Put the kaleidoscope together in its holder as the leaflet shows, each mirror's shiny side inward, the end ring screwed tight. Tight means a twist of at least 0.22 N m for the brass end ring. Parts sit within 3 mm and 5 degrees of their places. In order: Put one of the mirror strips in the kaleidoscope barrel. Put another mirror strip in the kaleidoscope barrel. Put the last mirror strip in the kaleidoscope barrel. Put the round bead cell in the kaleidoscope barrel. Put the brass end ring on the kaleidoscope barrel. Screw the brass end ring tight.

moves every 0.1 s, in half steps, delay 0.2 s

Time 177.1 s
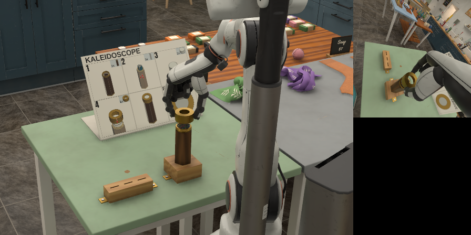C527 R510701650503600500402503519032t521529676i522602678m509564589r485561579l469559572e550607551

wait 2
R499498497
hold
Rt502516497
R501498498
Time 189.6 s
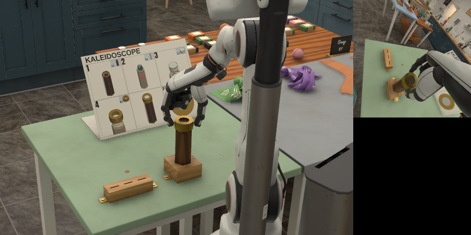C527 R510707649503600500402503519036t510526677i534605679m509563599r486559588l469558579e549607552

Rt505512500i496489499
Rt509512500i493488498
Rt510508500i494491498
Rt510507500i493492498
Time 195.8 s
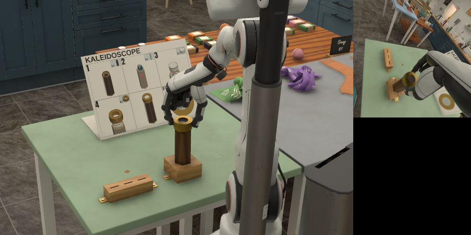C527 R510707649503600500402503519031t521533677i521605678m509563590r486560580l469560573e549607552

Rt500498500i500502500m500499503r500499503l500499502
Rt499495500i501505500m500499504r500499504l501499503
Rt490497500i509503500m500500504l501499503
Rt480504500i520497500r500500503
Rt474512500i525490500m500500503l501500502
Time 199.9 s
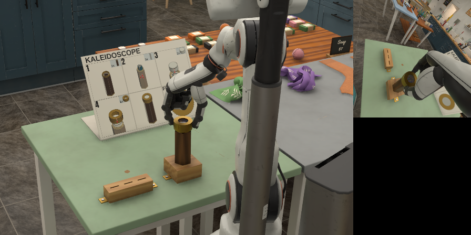C527 R510707650503600500402503519031t524532677i520605678m509563599r486558588l469558580e549607553

Rt488499500i511502500
Rt476506500i523495500
R500500500t471513500i527488500
Rt479515499i519486500
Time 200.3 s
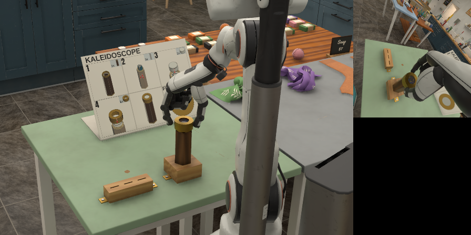C527 R510707649503600500402503519037t516528677i527609678m509563599r486558588l469558580e549607552

Rt493514499i506487499
Rt506514500i496487499
Rt511515501i492487498
Rt513509501i493490498
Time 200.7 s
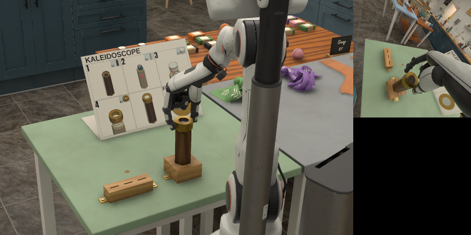C527 R510707650503600500402503519014t491543676i550593678m509563599r486558588l469558580e549607553

Rt513508501i491491497
Rt515507500i490492497
Rt516506499i488493497
Rt518507498i487493497
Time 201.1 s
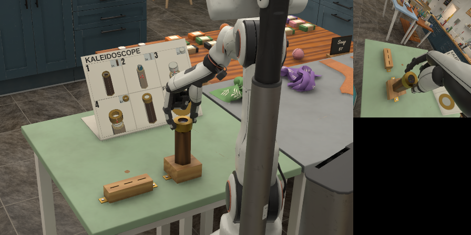C527 R510707650503600500402503519015t496543677i547595678m509563599r486558588l469558580e549607553

Rt519508497i486493497
Rt519511497i486491498
Rt517514497i487489498
Rt514516496
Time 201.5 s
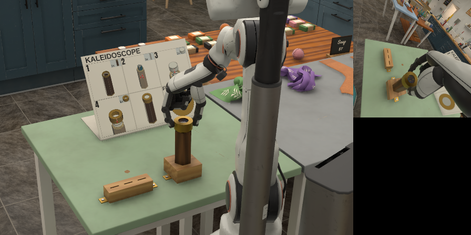C527 R510708650503600500402503519028t511533677i532602678m509563599r486558588l469558580e549607553

Rt506500499i495501500
Rt502497499i498504500
Rt500496500i499505500
Rt492498500i506503500
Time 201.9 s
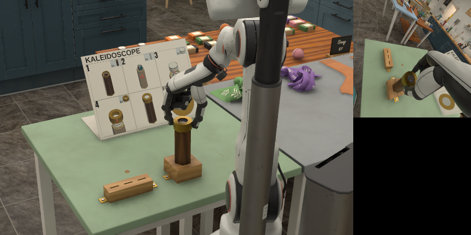C527 R510707650503600500402503519033t524531677i520606678m509563599r486558588l469558580e549607553

Rt480503500i518498500
Rt471511500i527491500
Rt475515499i524487500
Rt488514498i512487499
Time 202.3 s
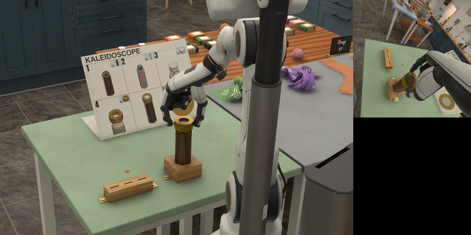C527 R510707650503600500402503519035t509529677i533608678m509563599r486558588l469558580e549607553

Rt501514499i499487498
Rt509515500i492486497
Rt512510502i492490498
Rt513508501
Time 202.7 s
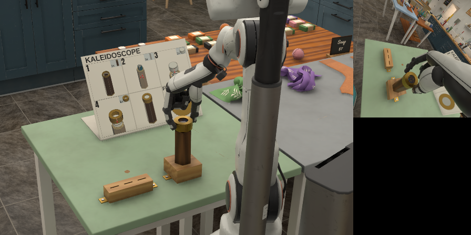C527 R510707650503600500402503519013t492544676i550593678m509563599r486558588l469558580e549607553

Rt514507501i491492498
Rt516507499i489492497
Rt518507498i487493497
Rt519508497i486493497
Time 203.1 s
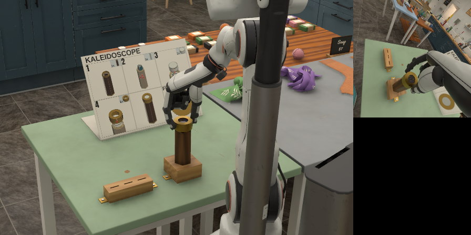C527 R510707650503600500402503519017t497541677i546596678m509563599r486558588l469558580e549607553

Rt519511497i486492497
Rt517513497i487490498
Rt514515497i490488498
Rt507501499i493501500
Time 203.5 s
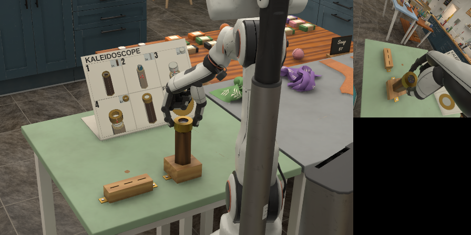C527 R510708650503600500402503519030t515532677i529604678m509563599r486558588l469558580e549607553

Rt503498499i497503500
Rt501496499i499505500
Rt497497500i503504500
Rt485500500i513501500
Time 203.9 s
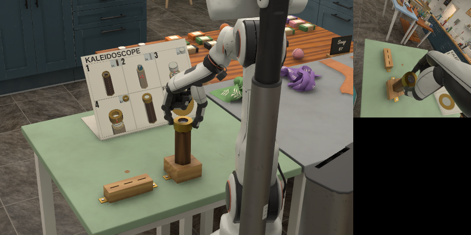C527 R510707650503600500402503519034t524530677i520607678m509563599r486558588l469558580e549607553

Rt474508500i524493500
Rt472514499i526487500
Rt482515499i517487500
Rt496514499i504488499
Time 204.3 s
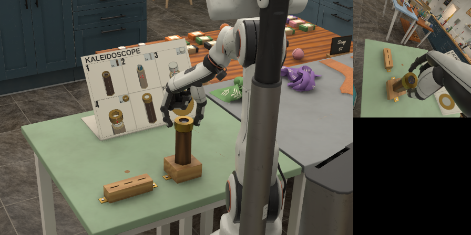C527 R510707650503600500402503519032t502531677i540606678m509563599r486558588l469558580e549607553

Rt508514500i495487498
Rt512515500i492486497
Rt512508502i492490498
Rt513507501i491491498
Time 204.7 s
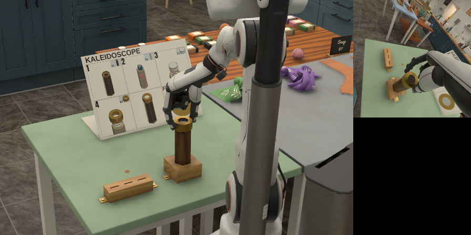C527 R510707650503600500402503519011t493545676i550593678m509563599r486558588l469558580e549607553

Rt515506500i489493497
Rt518506499i488493497
Rt519507498i487493497
Rt520509497i486492497
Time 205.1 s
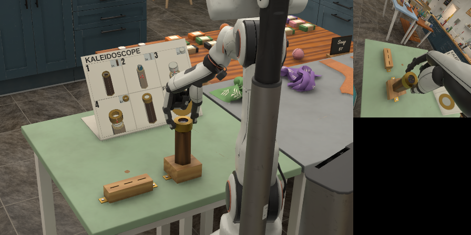C527 R510707650503600500402503519019t498540677i544597678m509563599r486558588l469558580e549607553

Rt519512496i486491497
Rt517514496i488488497
Rt512516496i493487498
Rt504500500i496502501
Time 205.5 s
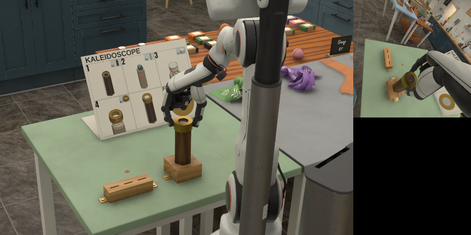C527 R510708650503600500402503519031t517532677i526604678m509563599r486558588l469558580e549607553

Rt501497500i499505501
R501498498500500500500t499496500i500505500
Rt490498500i509502500
Rt478504500i520497500
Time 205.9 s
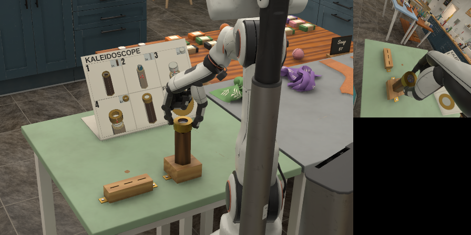C527 R510707650503600501402503519035t524529677i520608678m509563599r486558588l469558580e549607553

Rt471512500i527489500
Rt477515498i522487499
Rt491514498i510487499
Rt504514499i498487498
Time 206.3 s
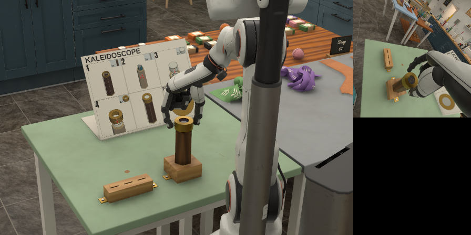C527 R510707650503600500402503519027t496534678i545602679m509563599r486558588l469558580e549607553

Rt511514501i492486498
Rt512509502i492490498
Rt513508501i492492498
Rt515507500i491493497
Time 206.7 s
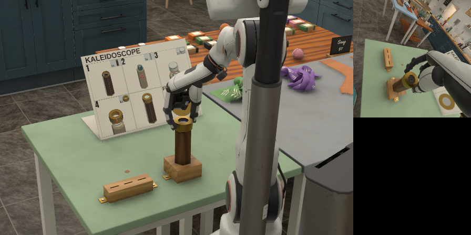C527 R510707650503600500402503519012t493545676i549592678m509563599r486558588l469558580e549607553

R499500497t516507499i488493497
Rt517506498i486493497
Rt519508497i486493497
Rt520511497i487491497
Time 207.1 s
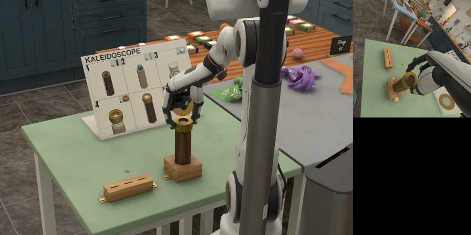C527 R510708650503600500402503519021t500539677i541598678m509563599r486558588l469558580e549607553

Rt518514497i488489498
Rt515515497i491488498
Rt507501499i494501500
Rt503498499i497504500
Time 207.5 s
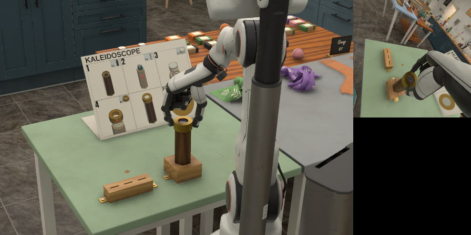C527 R510708650503600500402502519031t519532677i524605678m509563599r486558588l469558580e549607553

Rt501497499i499505500
Rt495498500i504504500
Rt483501500i516499500
Rt473509500i526492500
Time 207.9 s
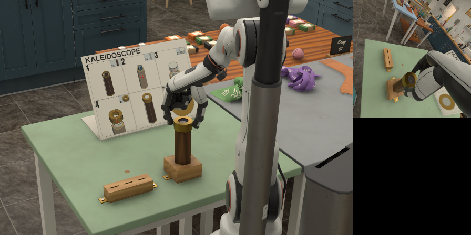C527 R510707649503600500402502519037t524528676i519609678m509563599r486558588l469558580e549607553

Rt473515499i526487500
Rt484515499i514487500
Rt499514499i502487499
Rt509515500i493486498
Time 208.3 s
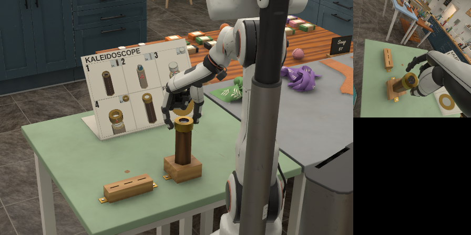C527 R510707649503600500402503519023t493538677i550600678m509563599r486558588l469558580e549607553

Rt512514500i492487497
Rt512508502i492491498
Rt514507501i491492498
Rt516506500i489493497
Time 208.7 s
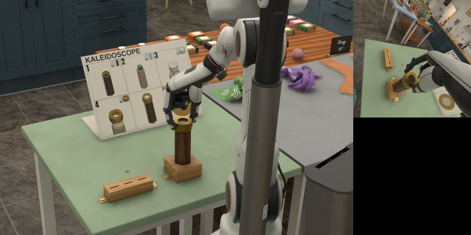C527 R510707649503600500402503519011t493545676i549593678m509563599r486558588l469558580e549607553

Rt518507499i487493497
Rt519507498i486493497
Rt519510497i486492497
Rt519512496i487490497
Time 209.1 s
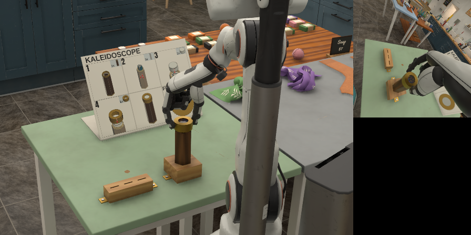C527 R510708650503600500402503519023t503537677i539600678m509563599r486558588l469558580e549607553

Rt515515496i489488497
Rt512516496i494487498
Rt504500499i497503500
Rt501496499i499506500
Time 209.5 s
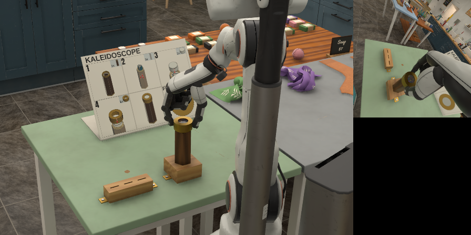C527 R510708650503600500402502519031t522532677i521604678m509563599r486558588l469558580e549607553

R501498498t497496500i501505500
Rt487499500i511502500
Rt475506500i522495500
Rt471513500i527488500
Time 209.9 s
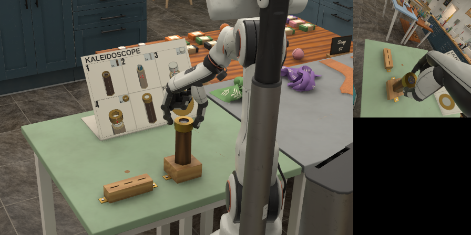C527 R510707649503600500402502519038t523528677i521610678m509563599r486558588l469558580e549607553

Rt479515499i519486500
Rt494514499i507487500
Rt506514500i496487499
Rt512515500i492487497
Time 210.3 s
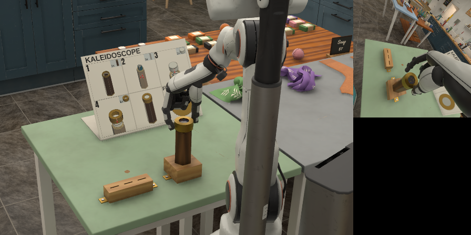C527 R510708650503600500402503519019t490540676i551597678m509563599r486558588l469558580e549607553

Rt513510502i492490498
Rt513508501i491491497
Rt515506500i490492497
Rt517507499i488493497
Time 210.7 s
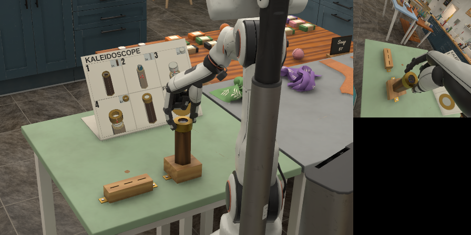C527 R510708649503600500402502519013t494544677i548594678m509563599r486558588l469558580e549607553

Rt519507498i487493497
Rt520509497i486492497
Rt519512497i486490497
Rt517514496i488489497
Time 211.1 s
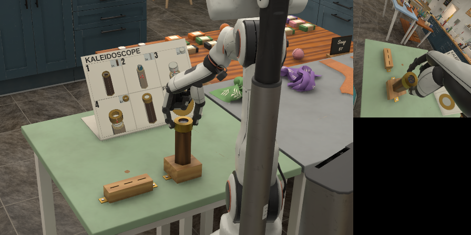C527 R510708650503600500402503519026t506535677i537601678m509563599r486558588l469558580e549607553

Rt513516497i492487498
Rt505501499i495502500
Rt501497499i498505500
Rt499496499i499505500
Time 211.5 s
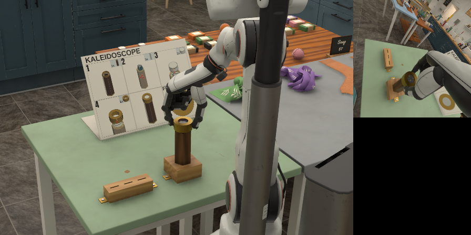C527 R510708650503600500402502519031t524532677i520605678m509563599r486558588l469558580e549607553

Rt492498500i506503500
Rt480503500i518498500
Rt472510500i527491500
Rt475515499i524487500
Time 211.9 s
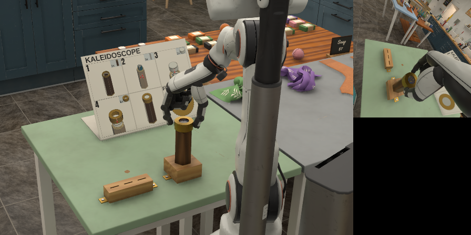C527 R510707649503600500402503519038t519528677i524610678m509563599r486558588l469558580e549607553

Rt488514499i512487500
Rt501514500i499487499
Rt510515500i493486497
Rt513510502i493490498
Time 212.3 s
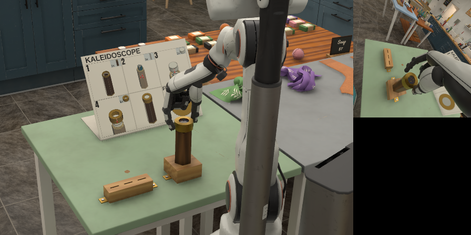C527 R510708650503600500402503519016t491542676i551595678m509563599r486558588l469558580e549607553

Ri493491498
Rt514507501i491492498
Rt516507499i489493497
Rt518506498i487494497
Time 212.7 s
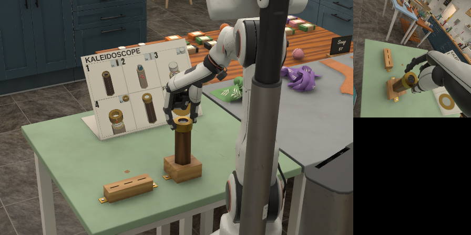C527 R510707650503600500402503519014t495543677i548594678m509563599r486558588l469558580e549607553

Rt519508497i485493497
Rt519510497i485492497
Rt519513497i487489497
Rt516515497i491487498
